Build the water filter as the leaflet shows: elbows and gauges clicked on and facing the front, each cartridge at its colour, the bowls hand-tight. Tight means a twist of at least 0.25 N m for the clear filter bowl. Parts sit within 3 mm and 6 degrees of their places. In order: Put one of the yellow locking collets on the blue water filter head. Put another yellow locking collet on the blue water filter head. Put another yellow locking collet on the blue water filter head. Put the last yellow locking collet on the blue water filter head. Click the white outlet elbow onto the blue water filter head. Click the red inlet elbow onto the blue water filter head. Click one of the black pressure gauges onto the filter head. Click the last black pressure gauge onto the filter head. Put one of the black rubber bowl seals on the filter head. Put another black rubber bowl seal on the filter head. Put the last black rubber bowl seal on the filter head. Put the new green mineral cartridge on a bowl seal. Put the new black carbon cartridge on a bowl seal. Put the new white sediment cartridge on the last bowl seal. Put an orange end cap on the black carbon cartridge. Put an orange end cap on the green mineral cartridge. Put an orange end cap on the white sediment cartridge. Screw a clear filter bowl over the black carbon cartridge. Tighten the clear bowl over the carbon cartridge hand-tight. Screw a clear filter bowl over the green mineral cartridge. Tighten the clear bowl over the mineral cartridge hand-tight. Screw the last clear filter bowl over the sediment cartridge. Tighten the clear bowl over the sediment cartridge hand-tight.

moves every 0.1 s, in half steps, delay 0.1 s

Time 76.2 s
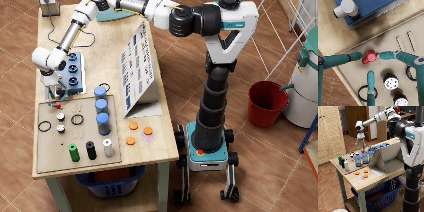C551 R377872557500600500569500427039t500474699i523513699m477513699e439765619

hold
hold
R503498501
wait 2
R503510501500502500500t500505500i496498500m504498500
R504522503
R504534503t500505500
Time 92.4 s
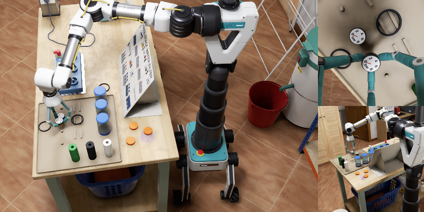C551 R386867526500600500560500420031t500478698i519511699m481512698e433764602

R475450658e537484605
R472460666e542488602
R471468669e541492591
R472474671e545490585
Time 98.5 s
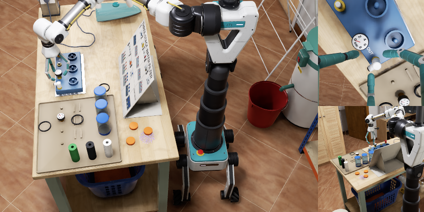C551 R375860587500600500562500422054t500467699i529517699m471516700e450760638

R531498339500490500500e449512416
R532504338500490500500e450512409
R532510343500490500500e451514404
R531518357500492500500e456516403
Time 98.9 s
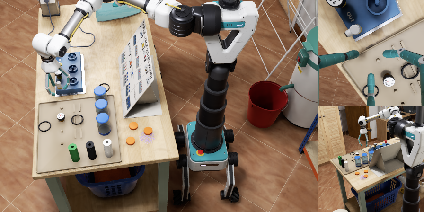C551 R380860562500600500566500425054t500467699i529517699m471516700e443761627

R528526377500492500500e462522411
R520532410e469520424
R514534441
R508530469
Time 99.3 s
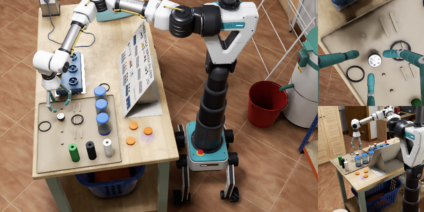C551 R384864541500600500569500428054t500467699i529517699m471517700e436764614

R506522486
hold
hold
hold
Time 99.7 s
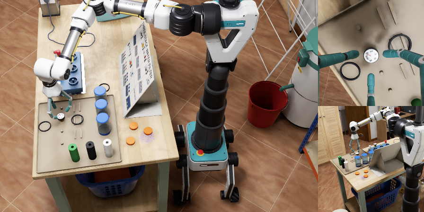C551 R384868537500600500570500428054t500467699i529517699m471517700e435764610

R503498501
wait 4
R504498503
R505498504
hold
hold
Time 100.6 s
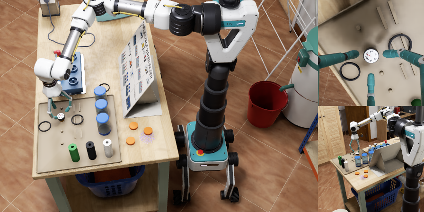C551 R384869537500600500570500428054t500467699i529517699m471517700e435764610

hold
hold
R503508501e497518490
R503520501
R501534502
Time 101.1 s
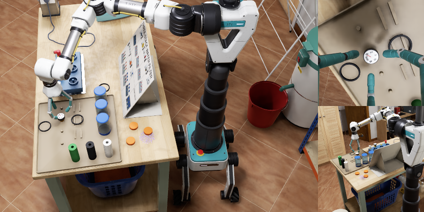C551 R385870538500600500570500428054t500467699i529517699m471517700e435764610

R500540500
R502538499
R504530500
R503520501
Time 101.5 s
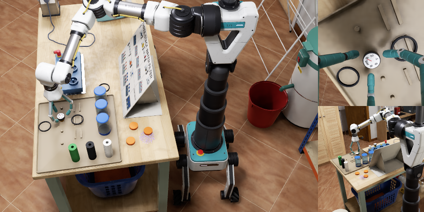C551 R384876538500600500570500428054t500467699i529517699m471517700e435766608

R503510501
R503504501
hold
hold
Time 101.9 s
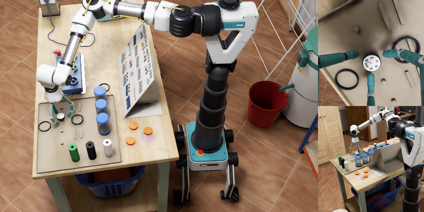C551 R384878538500600500570500428054t500467699i529517699m471517700e434767607

hold
Rt500505500i496498500m505497500
Rt500511500i491495500m510494500
Rt500511500i490495500
Rt500507498i491495498m509495497
Rt500516495i479488493m522488492
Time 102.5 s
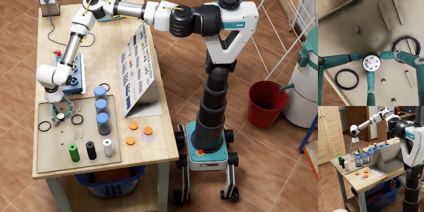C551 R384878538500600500570500428036t500476699i522513699m479512700e434767607

Rt500525491i467481486m533481485
R503494501t500526491i466481485m533481485
R503490501
R503482501t500523492i468481486m532482486
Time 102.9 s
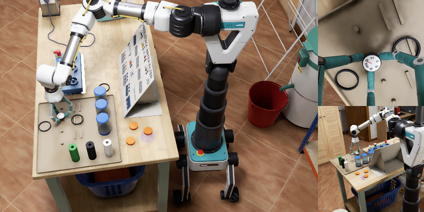C551 R384878538500600500570500428031t500479698i520512699m481511698e434767607

R503472501
R503460505t500522493m531483487
R502446512e504502516
R497434533
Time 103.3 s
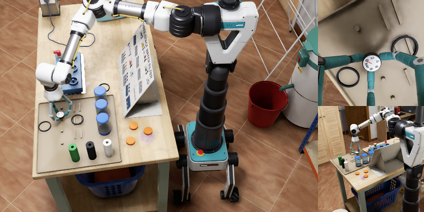C551 R384875538500600500570500428031t500479698i520512699m481511698e435766608

R491426561
R487426595
R481432623
R478442643e538490581
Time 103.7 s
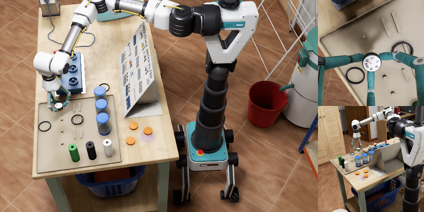C551 R383864546500600500570500428031t500479698i520512699m481511699e438764617

R475454654e541492578
R475464658e544496574
R474472661e541496564
R474478661e539496556
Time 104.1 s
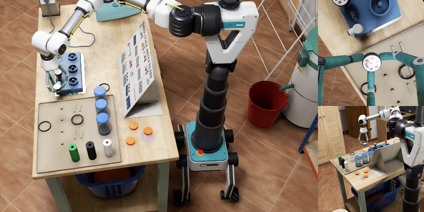C551 R379857569500600499570500428031t500479698i520512699m481511699e445762632

R472482662e538500550
R474488661e534506543
R473496659503500501500
R475508649t500521493i469481486m531484487
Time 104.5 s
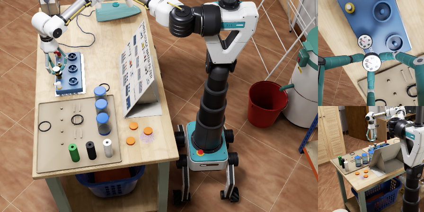C551 R374854595500600499570499428031t500479698i520512699m481511698e453761642

R478520634
R485532605
R490540571
R495540539
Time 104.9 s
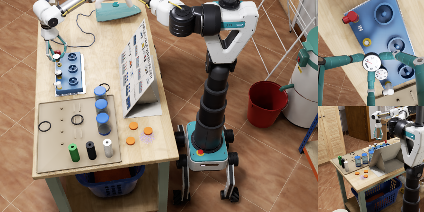C551 R370857618500600500570500428031t500479698i521512699m481511698e457763647

R499532516t500522493i468481486
R502522504
R503512501
hold
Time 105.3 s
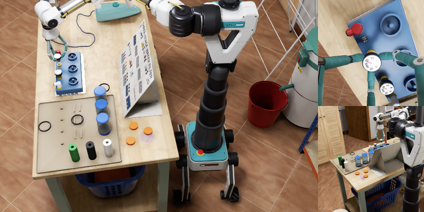C551 R369863623500600500570500428031t500479698i520512699m481511698e457766647

R504500498
hold
hold
hold
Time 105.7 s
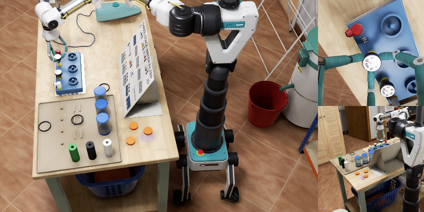C551 R369864623500600500570500428031t500479698i520512699m481511698e457766647

hold
R504496495
hold
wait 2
Rt500521493
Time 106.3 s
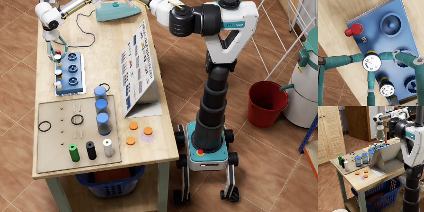C551 R369864623500600500570500428031t500479698i520512699m481511698e457766647

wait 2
R503500496499498498500
R500502496498496496500i467481485
R500506496
R501508497498498496500
R504512498
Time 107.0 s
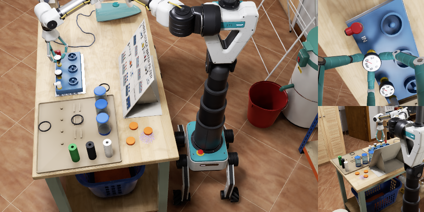C551 R369865622502600500571499429031t500479698i520512699m481511698e456767646

R504514498
R504518498
R504518498
R504516498
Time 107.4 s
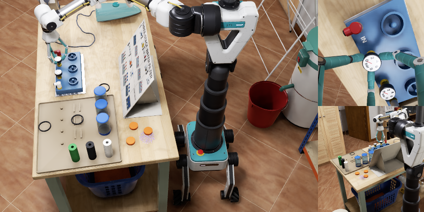C551 R369868622503600499571497430031t500479698i520512699m481511698e455769645

R504512498
hold
Rt500522493i466481484m532484486
R503502496
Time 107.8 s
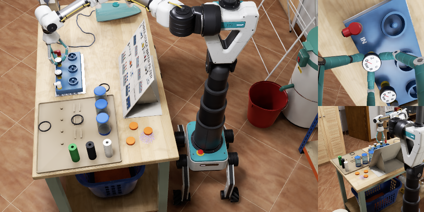C551 R369869622502600499571498430031t500479698i520512698m481511698e455770644

R503498496t500523493i466480484m533483486
R503494496
R504492498
hold
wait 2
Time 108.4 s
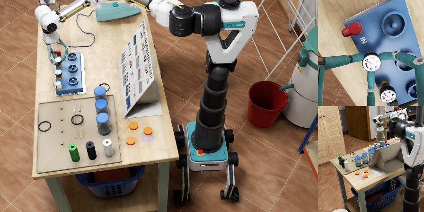C551 R369869622502600499571498430031t500479698i520511698m481511698e455769645

Rt500511497i482490494m517492495
R503496496t500499500i500500501m500500501
Ri501500500m499500500
R503498496t500499500i501500500m499500500
Rt500499500i501501499m499501499
R504496498t500498500i501501500m498501500
R504486498t500492501i505504500m493504500
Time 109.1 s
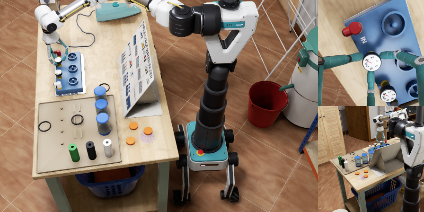C551 R369869622502600499571498430037t500476698i523513699m479512699e455769645

R503474496
R503462485
R504456464t500498500m498501500
R503460428501502502500
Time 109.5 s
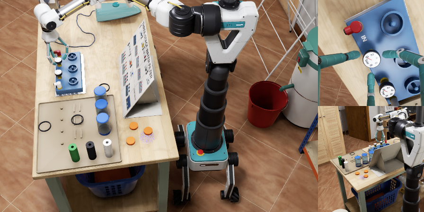C551 R369865621502600499571498429051t500468699i528517699m473516699e455768645

R500466394501504502500
R500478362501506502500
R498486343501506502500
R498496334501506502500e442512420
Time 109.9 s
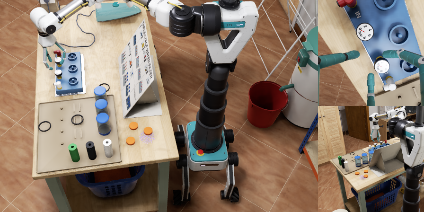C551 R368860605501600500569499428052t500467699i528517699m472516699e452765641

R498500329501506502500
R499506326501508502500
R499508326
R499512326498508501500
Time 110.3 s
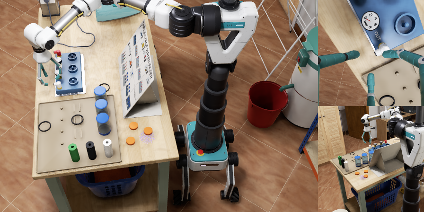C551 R367861578501600500567500425052t500467699i528517699m472516699e444765630

R500514328498506501500e446520377
R500518328498508501500e453520369
R500522333501506502500e459518359
R499528347501506502500e468514358
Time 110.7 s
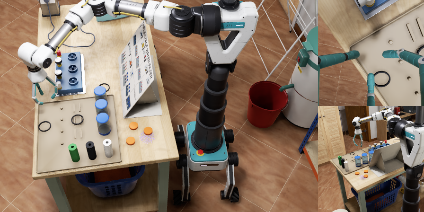C551 R366864550501600500564500423052t500467699i528517699m472516699e436767612

R501534368e477514367
R501536402498504501500
R502536436
R503530467
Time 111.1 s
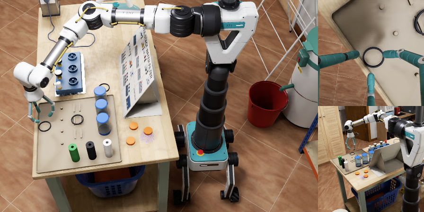C551 R365870530500600500562500421052t500467699i528517699m472516699e431769593

R504522486
hold
hold
hold
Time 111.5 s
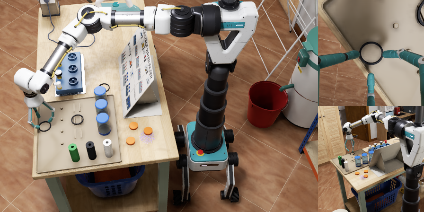C551 R365874527500600500561500421052t500467699i528517699m472516699e431770587

hold
Rt500494500i506503500m494504500
Rt500491500i508504500m492505500
hold
hold
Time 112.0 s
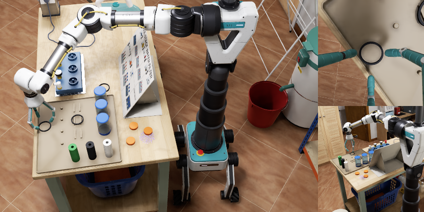C551 R365874527500600500561500421066t500460699i534520699m466520699e431770587

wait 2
R504504503
R505514504
R505528506
R507536505
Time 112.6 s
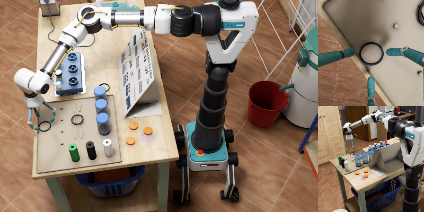C551 R365875527500600500561500421069t500459699i536521699m464521699e431770587

R507538505
R506532503
R505524504
R506514503
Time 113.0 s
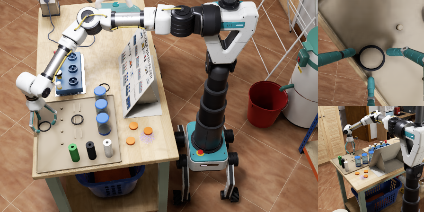C551 R365881527500600500561500421069t500459699i536521699m464521699e431770584

hold
R505502502
Rm498499501
hold
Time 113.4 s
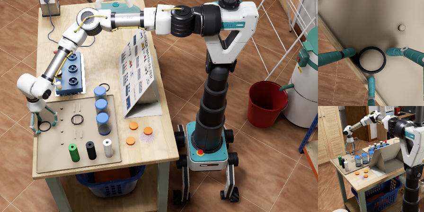C551 R365883527500600499561500421069t500459699i536521699m466521699e431770583

Ri500500501m497499501
hold
Rt500502501i498499501m501497501
Rt500504500i496498500m503496500
Rt500505500m504497500
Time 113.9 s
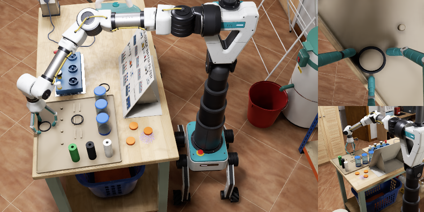C551 R365883527500600499561499421067t500460700i536520700m466520700e431770582

R505500504t500505500i495498500m505497500
Rt500505500i496498500m504497500
Rt500505500i496498500m504497500
Rt500505500i496498500m504497500
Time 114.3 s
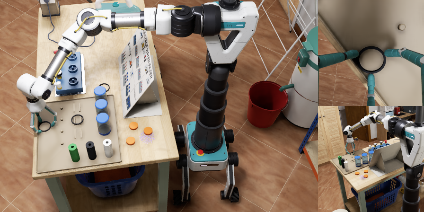C551 R365883527500600499561499421057t500466699i532518699m470517700e431770582

Rt500499500i500500501m505497500
Rt500503499i496497499m504497499
Rt500507498i491494498m509495498
hold
R506498503t500507499
R506496503
R506492503
R506488503
R506482503t500506499i491495499m509495498
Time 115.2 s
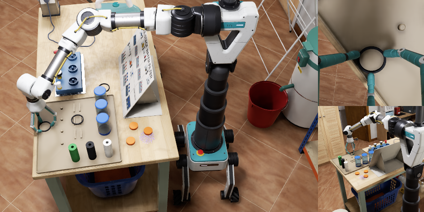C551 R365883527500600500561500421051t500469699i529517699m473515699e431770583

R505474504t500505499i491496498m509495498
R507460510t500507499i490495498m510494498
R512448519t500508498i488494497m512494497
R520436542t500505499i488495497m510495497
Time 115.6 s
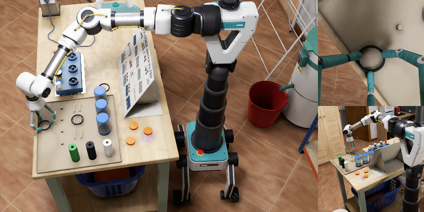C551 R366879527500600500561500421040t500476698i527514699m477512699e431770585

R527434560t500508499i491495498m509495498
R524448555t500497503i503502504m497502504
Rt500498503i502501504m497502504
Rt500500502i501501503m499501503
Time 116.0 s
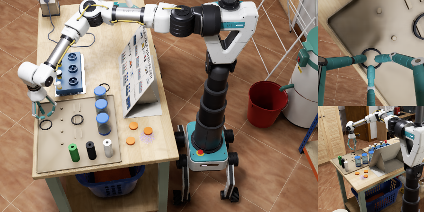C551 R368870535500600499561500421017t500483697i514508697m489506696e432768598

Ri496498500m503498500
Rt500505500i495497500m504497500
R503496501t500504500i496497500m504497500
Rt500504500i496498500m504498500
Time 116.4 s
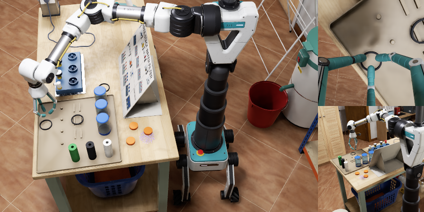C551 R369869536500600500561500421017t500483699i513508699m488507699e432768600

Rt500504500i496498500m504498500
Rt500504500i496498500m504498500
Rt500504500i496498500m504498500
Rt500504500i496497500m504498500
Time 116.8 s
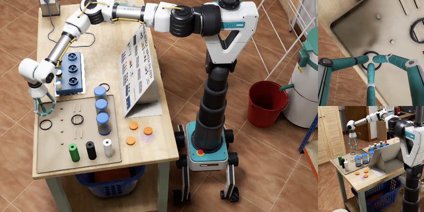C551 R369869536500600500561500421006t500489699i509505699m493504699e432768600

Rt500501500i500499500m499500500
R504492503t500493500i507504500m492505500
R504482503t500487500i511507500m487508500
R500482491t500484500i515509500m484509500
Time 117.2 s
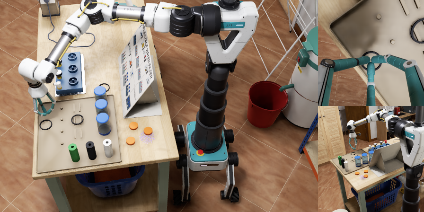C551 R369869536500600500561500421005t500490699i508504700m493504699e432768600

R493494474t500484500i515509500m484509500
R489514463t500483500i515509500m485509500
R489532465t500485500i514508500m486508500
R493536474i509505500
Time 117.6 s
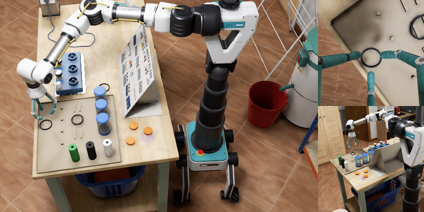C551 R368868533500600500561500421050t500468699i527515700m473516700e432768596

R499528489m496502500
R503516496
hold
hold
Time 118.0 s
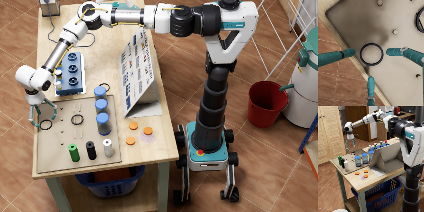C551 R366873530500600500561500421069t500459699i536520700m465520700e431768591

hold
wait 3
R505498504
R505498506
hold
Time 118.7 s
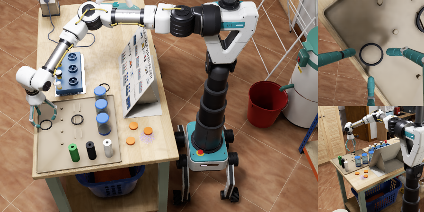C551 R366874530500600500561500421069t500459699i536520700m465520700e431768591

hold
hold
R505496502
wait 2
R505508502
R503520501
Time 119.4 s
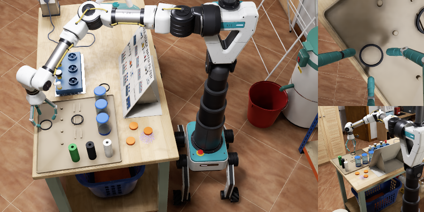C551 R367874530500600500561500421069t500459699i536520700m465520700e431768591

R504534500
R503540501
R504536500
R504528503
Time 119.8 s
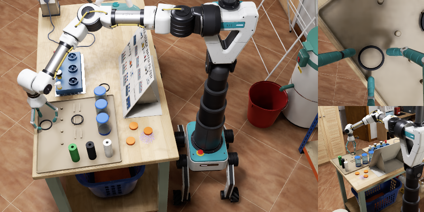C551 R367879530500600500561500421069t500459699i536520700m465520700e431769589

R505518502
R505510502
R505504502
hold
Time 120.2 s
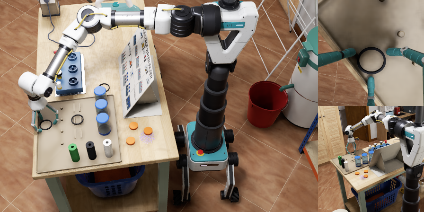C551 R366883530500600500561500421069t500459699i536520700m465520700e431769586

hold
Rt500503500i497499500m503499500
Rt500505500i496498500m504497500
Rt500505500
Rt500505500i496498500m504497500
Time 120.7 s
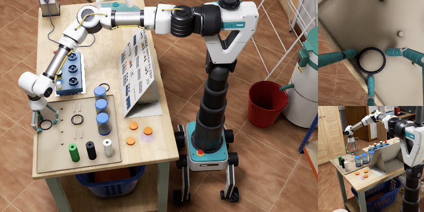C551 R366883530500600500561500421064t500463699i534520699m467519700e431769586

Rt500505500i496498500m505498500
Rt500505500i496498500m505498500
Rt500505500i496498500m505498500
Rt500499500i499500500m501500500
Rt500504499i495497499m506496499
Rt500507498i490494498m510494498
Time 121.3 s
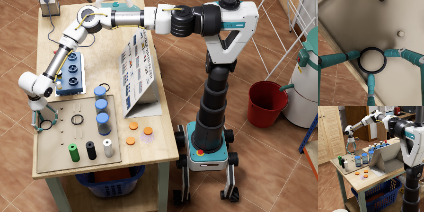C551 R366883530500600499561500421056t500467700i531518700m470518700e431769586

Rm509494498
R506498503
R506496503m509495498
R506492503
R505488502
R505484504t500505500i493496499m508496499
